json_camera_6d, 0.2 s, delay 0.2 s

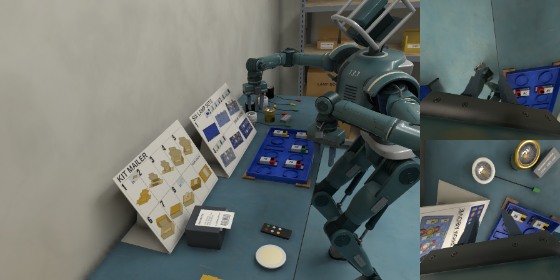R 226 -166 1668, 10 88 47, 97 -19 15, 51. L 386 68 1141, 10 88 47, -71 -27 65, 39. Base. Camera 1605, -10 -88 -47
{"right": {"position": [0.226, -0.166, 1.668], "rotation": [-0.217, -0.438, 0.873, 0.971, -0.187, 0.148], "gripper": 0.051}, "left": {"position": [0.386, 0.068, 1.141], "rotation": [-0.697, 0.396, -0.598, -0.710, -0.268, 0.651], "gripper": 0.039}, "base": [0.000, 0.000, 0.000]}

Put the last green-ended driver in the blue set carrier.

{"right": {"position": [0.207, -0.203, 1.763], "rotation": [0.072, -0.472, 0.879, 0.993, -0.052, -0.110], "gripper": 0.051}, "left": {"position": [0.386, 0.068, 1.141], "rotation": [-0.697, 0.396, -0.598, -0.710, -0.267, 0.651], "gripper": 0.039}, "base": [0.000, 0.000, 0.000]}
